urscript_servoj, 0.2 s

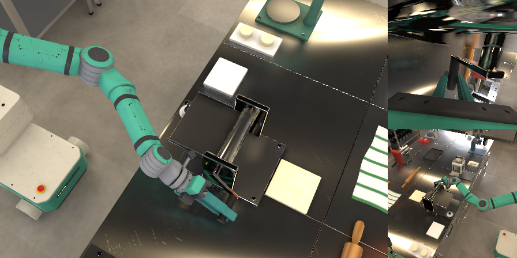R joints -36 68 81 73 -22 -45 -143, 988 13 69, 88 -1 -48, 48 0 88, 26. Camera 1048 -309 1188, -23 42 -88, 88 48 0
servoj([-0.6306, 1.1827, 1.4054, 1.2781, -0.3818, -0.7797, -2.4926])
rq_move(204)

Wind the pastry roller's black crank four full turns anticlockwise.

servoj([-0.5594, 1.2695, 1.3887, 1.1623, -0.4961, -0.7759, -2.4389])
rq_move(220)
